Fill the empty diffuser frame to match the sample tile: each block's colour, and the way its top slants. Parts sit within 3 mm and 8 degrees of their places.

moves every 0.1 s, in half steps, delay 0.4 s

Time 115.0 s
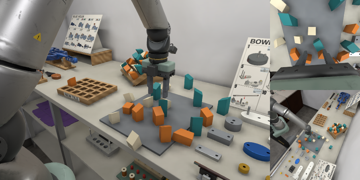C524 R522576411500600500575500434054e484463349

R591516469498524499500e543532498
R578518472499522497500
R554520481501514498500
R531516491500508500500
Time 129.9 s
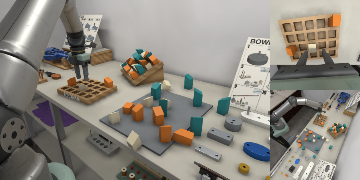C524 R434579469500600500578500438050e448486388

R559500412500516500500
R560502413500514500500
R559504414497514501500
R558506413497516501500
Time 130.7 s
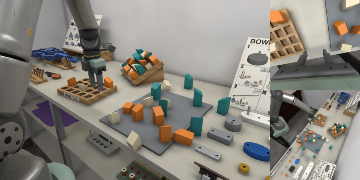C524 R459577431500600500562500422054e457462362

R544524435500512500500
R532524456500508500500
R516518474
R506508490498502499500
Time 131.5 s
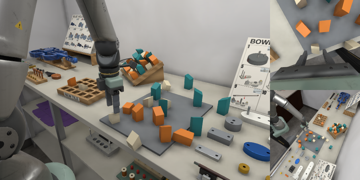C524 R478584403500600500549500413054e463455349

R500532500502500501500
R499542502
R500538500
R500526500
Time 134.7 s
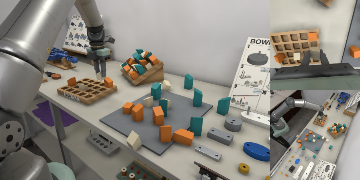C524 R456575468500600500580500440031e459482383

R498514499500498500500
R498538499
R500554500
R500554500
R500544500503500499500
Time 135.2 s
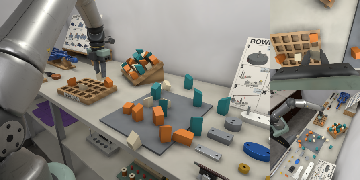C524 R456575468500600500580500440031e459483384

R500534500
R500524500
R498520499e509512505
R498514499e509510505
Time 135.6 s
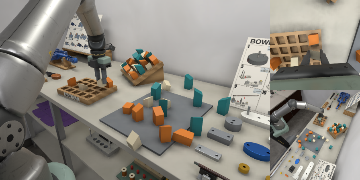C524 R456585468500600500580500441031e459487387

R500508500e502506504
hold
hold
R498500499500500500519
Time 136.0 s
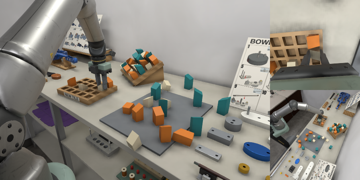C524 R456591468501600501580500441031e459489388

hold
R500500500
hold
R502496501
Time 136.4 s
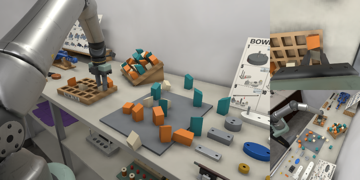C524 R456592468500600501580500441031e460490389

R500476500
R501454498499500502500
R507448488493498503500
R517456475485496505500
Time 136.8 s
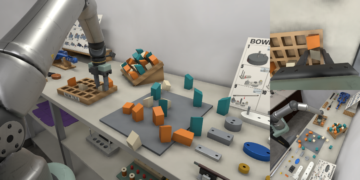C524 R456592468500600501580500441050e460490388

R534468453478492510500
R550478434470490515504
R558488423467490515500
R560498422466490517500
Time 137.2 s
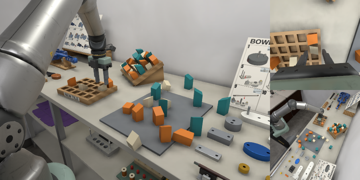C524 R457583467499600498581499442050e460486386

R559502419468490518500
R560506422468490518500e553522495
R560510422468490518500
R560514424468490518500
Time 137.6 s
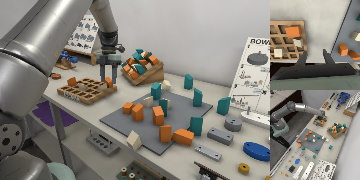C524 R468579452490596476585496448054e468486384

R554522427468492518500
R548526436471492517500
R535526454477494514500
R520522470485496509500
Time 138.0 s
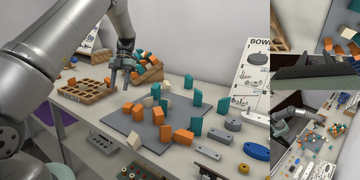C524 R481580434480586453590497456054e479490382

R510514487
R505504496497500501500
hold
hold
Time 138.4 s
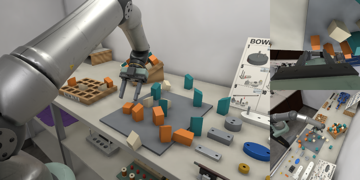C524 R490586422473572436592500461054e486498383

R497516501
R493532500
R496536500
R498528499
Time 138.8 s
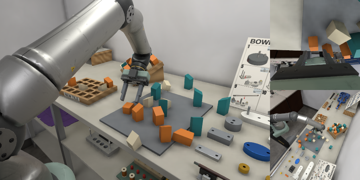C524 R491587421472570435592500461054e488500383

R500516500
hold
hold
R500500500500500500460
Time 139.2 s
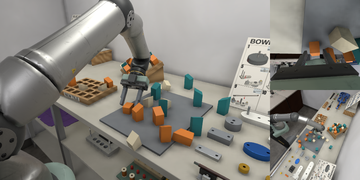C524 R490593421472570435592500461054e488503385

R500500500500500500460
R500500500500500500460
R500500500500500500490
R500496500501500498490
R500482500504500498490
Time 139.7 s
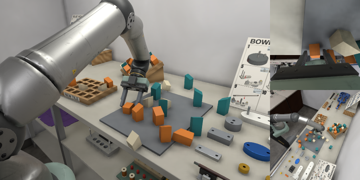C524 R490594421472571435592500461049e488504385

R500466504508500495500
R494452513516500489500
R489446522525502482500e481426465
R480448532530502481500
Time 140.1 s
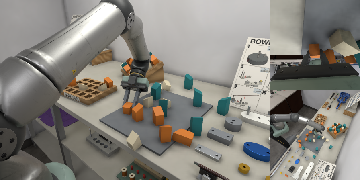C524 R490594421473571435592500461031e488504385

R474454543530504481500
R467462550530504481500
R464468555530502481500
R463474557530502481500
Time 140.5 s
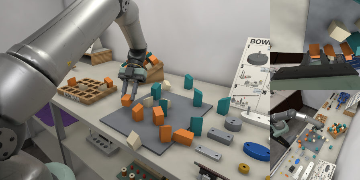C524 R489584424479580444592496460031e485492380

R462480559530504481500
R460484558529504483500
R458486561531504484500
R460488562532504482500
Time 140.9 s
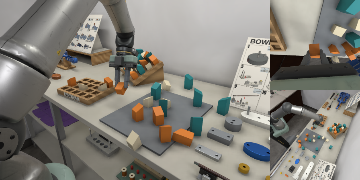C524 R483576434491593465590493457031e476480375

R460492562532504482500
R458494561532504482500e460488501
R458496561532504482500
R459496564532502482500
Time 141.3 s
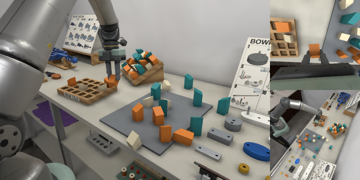C524 R474572448503599487587491452031e467474374

R457498563531502484500
R458500561533504485500
R461502560534504483500
R461504560532504482500
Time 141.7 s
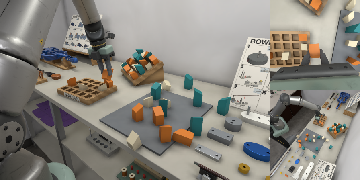C524 R465570461517598511584491447031e457472375

R459506559532502482500
R460510558533502485500
R463512553529502487500
R476512539523502488500e441530513
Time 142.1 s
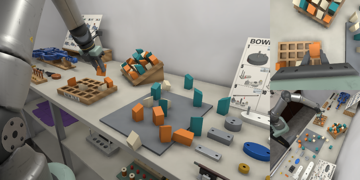C524 R455570475529590533582494443031e444473377

R485510524517502492500e457524509
R494506510
hold
hold
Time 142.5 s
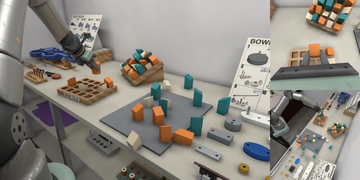C524 R447572488539576551581499441031e427479381

hold
R502526501
R502550501501498498500
R499558502
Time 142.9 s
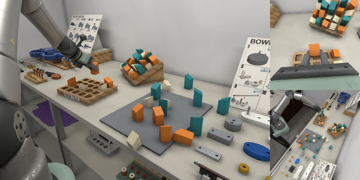C524 R444573491542571557580500440031e422482382

R500550500
R502538501
R500526500
R498522499
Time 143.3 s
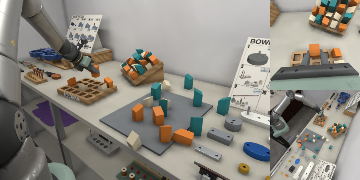C524 R445579491542571557581500441031e420485384

R500518500
R500512500
hold
hold
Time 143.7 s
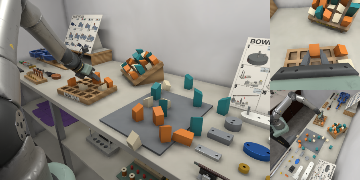C524 R445588491542570557581500441031e416491387

R501502498500500500519
hold
hold
hold
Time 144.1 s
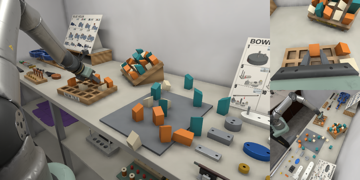C524 R445590491542570557581500441031e415492387

R500486500
R500464500
R502446501
R503440499499502502500
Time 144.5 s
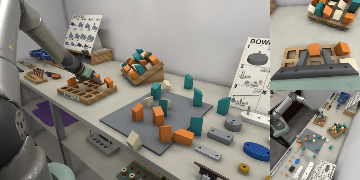C524 R445591491542570557581500441050e415492387

R520446498
R547456496496502502500
R574466494495502504504
R591472492495502504500
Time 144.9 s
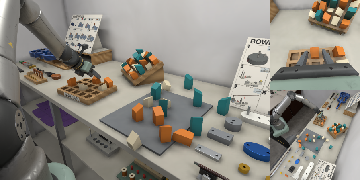C524 R445582491542570557581500441050e417488385

R598480489495502504500
R600486490495504504500e578486496
R601488491495504504500
R604488491495504504500
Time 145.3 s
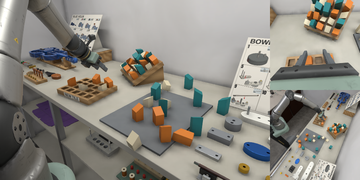C524 R457573490541573555580500439054e427481383

R602490490495502504500
R600494490497502505500
R602496490497504505500
R602498490495504504500
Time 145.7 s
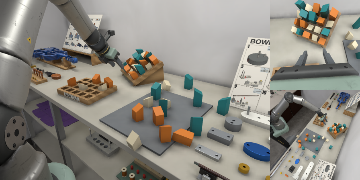C524 R479569488541576551578500437054e443478382

R601498491495502504500
R601498491495502504500
R602502490495504504500
R602504490495504504500
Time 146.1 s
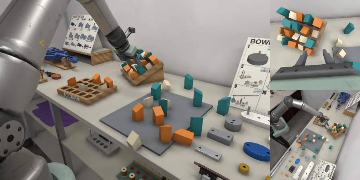C524 R502568485539579547576501435054e459478380

R600506490495502504500e572540493
R602506490495502504500
R602510490496504502500
R600514490496504502500
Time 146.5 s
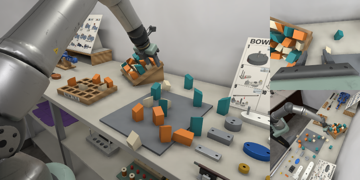C524 R525568483538582543575501433054e475483379

R595518490495504504500
R592524491495504504500
R573528495
R547530496499502502500
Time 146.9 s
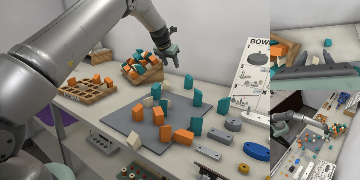C524 R547570481537584539573500432054e489493378

R525520497
hold
hold
hold
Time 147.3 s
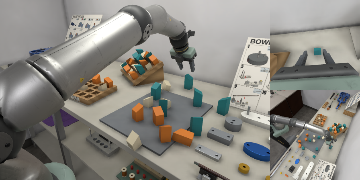C524 R565575479535586536572500430054e499511380

hold
R502518501
R502536501498500499500
R500548500
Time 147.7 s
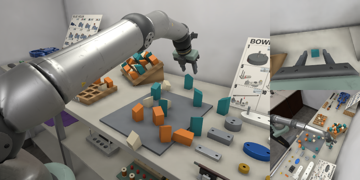C524 R567577479535587536571500430054e500515381

R499548502
R500540500
R500528500
R501512498
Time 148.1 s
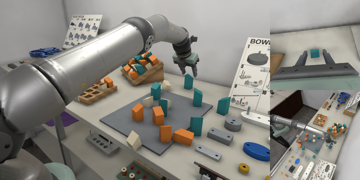C524 R567582479535587535571499430054e500518382

R500504500
hold
hold
R500500500500500500460
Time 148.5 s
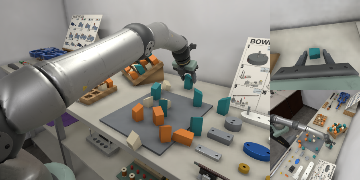C524 R567590479535587535571499430054e500521383

R500500500500500500460
R500500500500500500460
R500500500500500500490
R500496500500500500490
R498476499499496502490
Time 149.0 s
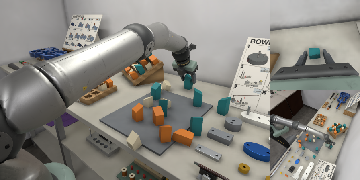C524 R567590479535587535571499430045e500522383

R493452500497490501500
R474432505493482500500
R450424509489474503500
R431428514488470504500
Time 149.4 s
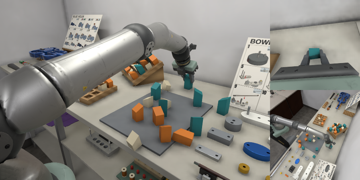C524 R567590479535587535571499430031e500522383

R418438516491468504500
R408450517491466504500
R404454516491466504500e482462496
R402464518492468505500
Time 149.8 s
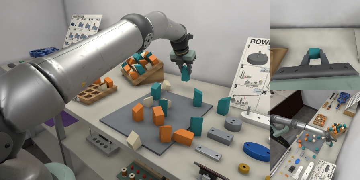C524 R561576480530589535580497440031e499514382

R402470518494468506500
R397472519495468504500
R397476519495468504500
R396480521497466505500
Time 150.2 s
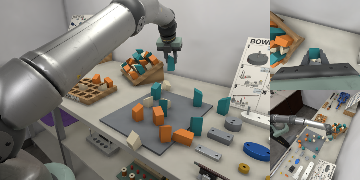C524 R542564484519592535593495462031e494504381

R397484519497466505500
R394486520498466503500
R395488518500468504500
R394490520501468505500
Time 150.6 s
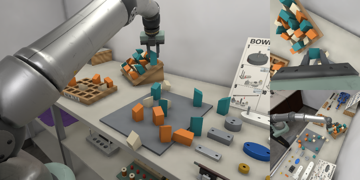C524 R519558488507594534599497486031e489498382

R397494519502466504500
R394498520502466504500
R394500520502468504500e477516519
R394502520504468505500e476518520
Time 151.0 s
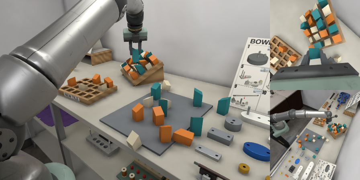C524 R496555492496594533599500512031e483496384

R397506519506466506500
R397510519507466504500
R397514519507468504500
R397522519509468505500
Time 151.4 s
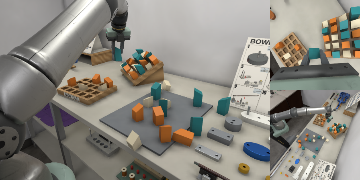C524 R472554497485593532593503537031e477498388

R400530519510468506500
R410540518510470506500
R423546514509474505500
R447544510507480504500
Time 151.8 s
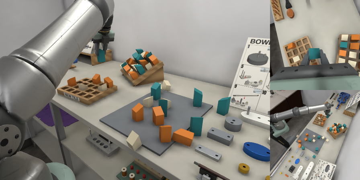C524 R450556501473591531580503559031e469502393

R472532504505486503500
R490518501
hold
hold
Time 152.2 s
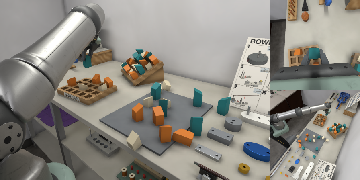C524 R430565505463588530565502576031e462511398

hold
R502526501503500499500
R500552500
R500558500503500499500
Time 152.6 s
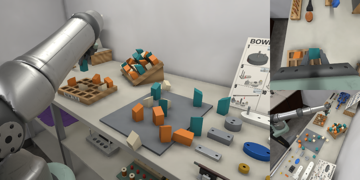C524 R426569506460587529560501580031e461514399

R500550500
R500538500
R500528500
R500522500
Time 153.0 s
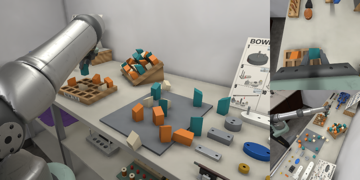C524 R426577506460587530560499580031e463515399

R502520501
R500512500
hold
hold
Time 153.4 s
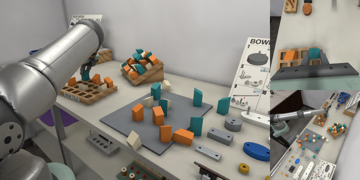C524 R426584506460586531560499580031e464519399

R500502500500500500519
hold
hold
hold
R500486500
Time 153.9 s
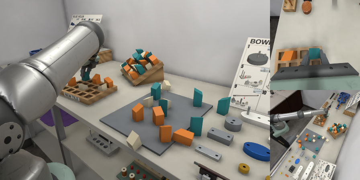C524 R426586506460586531560499580031e464520400

R500464500
R504448498498500499500
R508444498497502501500
R525454490494508499500e513476489
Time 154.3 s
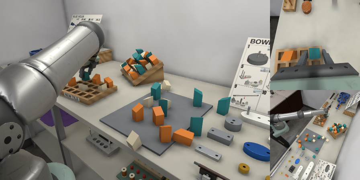C524 R426587506460586531560499580050e464520400

R554468477489514495500
R579480466486518496504
R592486460483520497500
R598490459482522496500
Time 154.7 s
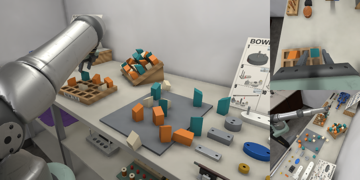C524 R427577505460587530560500580050e464515399

R598496459483522494500
R596498458483522494500
R599498457484522492500
R598500459484524492500
